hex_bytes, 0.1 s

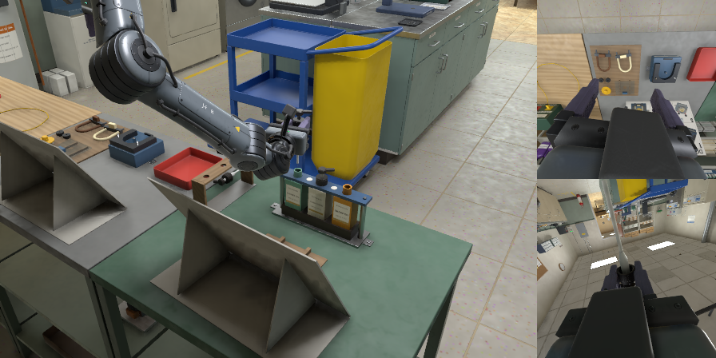R 71 503 1071, 35 1 94, -94 -1 35, 29. L -561 424 1589, 0 100 0, 69 0 -73, 94. Base. Camera 782, -1 53 85, 100 1 0

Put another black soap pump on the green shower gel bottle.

8138037FD7FF7FF7F4FF9800800800800800800000800800800
